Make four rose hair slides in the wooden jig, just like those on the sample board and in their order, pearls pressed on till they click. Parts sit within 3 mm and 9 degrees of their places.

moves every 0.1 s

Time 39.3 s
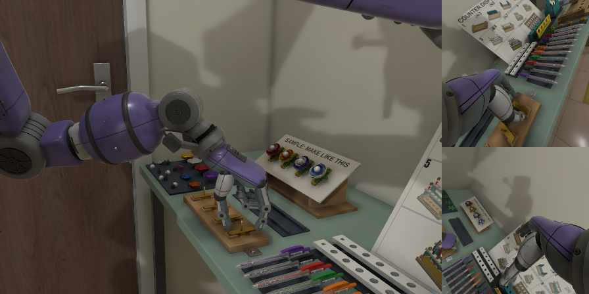C516 R551494369500600500565500576096t515488623i521606624m504606625r487607622e536492292 L513579405502600500401502514023t515480625i515427625m507456574r490459566e417548415

L500497500
L500491500
L499486504500498500500
L498482512500496500500
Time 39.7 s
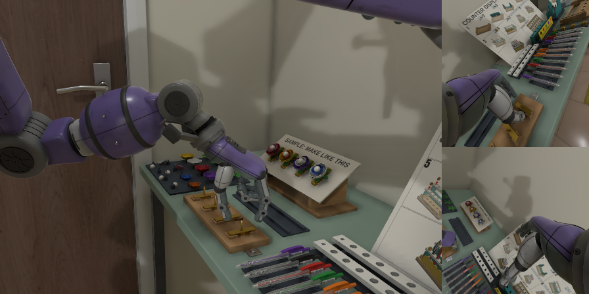C516 R551494369500600500565500576096t515488623i521606624m504606625r487607622e536492292 L513575406502600500401502512023t515480625i515427625m507456574r490459566e417548416

L496484523500493501500
L495488536500489501500
L493494545499487500500
L492497549500486500500
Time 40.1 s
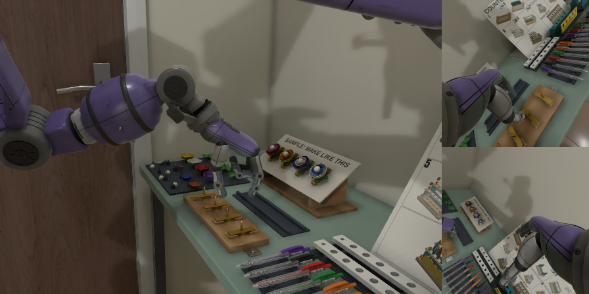C516 R551494369500600500565500576096t515488623i521606624m504606625r487607622e536492292 L511570422502600500400502496023t515480625i515427625m507456574r490459566e416546420

L492499549500485500500
L493500549500485500500
L492501549500485501500
L492500551500485501500
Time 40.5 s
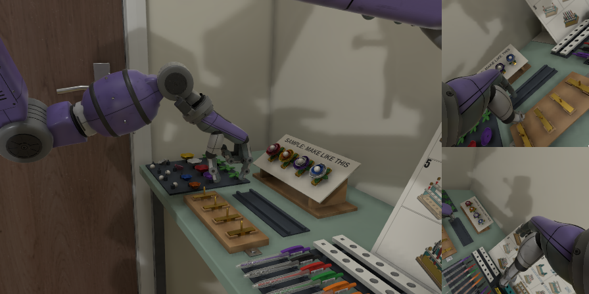C516 R551494369500600500565500576096t515488623i521606624m504606625r487607622e536492292 L508570444501600500403501474023t515480625i515427625m507456574r490459566e413544425

L492499550500485500500
L492500550501485500500
L492500550501485500500
L492500551501484500500
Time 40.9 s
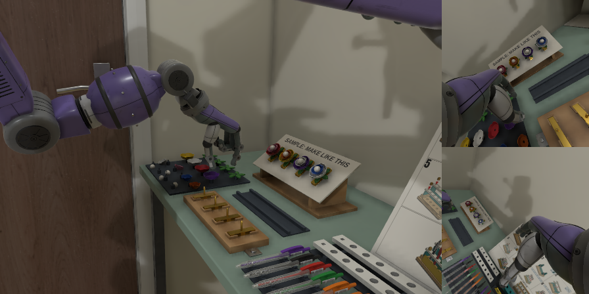C516 R551494369500600500565500576096t515488623i521606624m504606625r487607622e536492292 L504570465501600500412501453023t515480625i515427625m507456574r490459566e414541429

L492500550500484500500
L492500549500485500500
L492500548501486501500
L492500550501485501500
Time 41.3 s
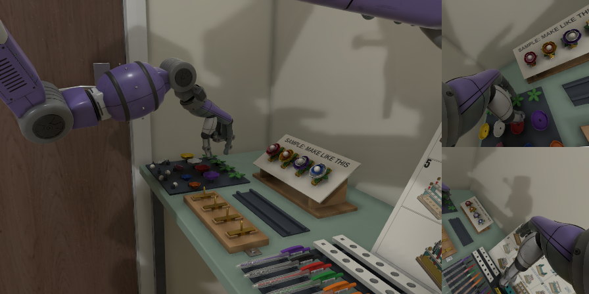C516 R551494369500600500565500576096t515488623i521606624m504606625r487607622e536492292 L501570487500600500424500435023t515480625i515427625m507456574r490459566e418537434

L492500550500485500500
L492500549500485500500
L493501548501485500500
L494504545501486500500
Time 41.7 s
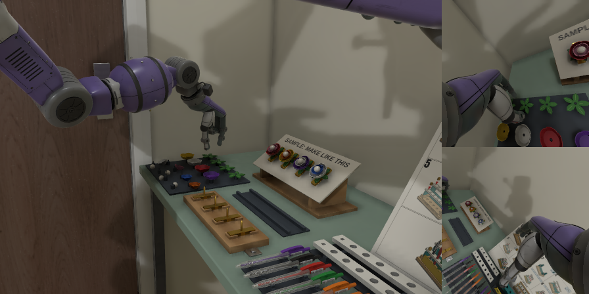C516 R551494369500600500565500576096t515488623i521606624m504606625r487607622e536492292 L498571508500600499441500419023t515480625i515427625m507456574r490459566e425530440

L495507538501488500500
L496509529501491500500
L497511519501494500500
L499511509
